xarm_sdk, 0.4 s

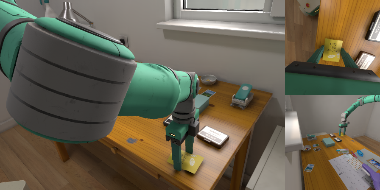R 508 -45 732, 1 0 -100, 64 77 1, 72. Camera 395 -535 1274, 0 87 -50, 99 -6 -10
arm.set_servo_cartesian([508.3, -45.1, 732.4, 179.6, 0.2, 139.9])
arm.set_gripper_position(480)

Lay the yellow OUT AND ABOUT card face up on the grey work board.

arm.set_servo_cartesian([506.3, -43.8, 754.7, 179.9, -0.1, 140.0])
arm.set_gripper_position(477)
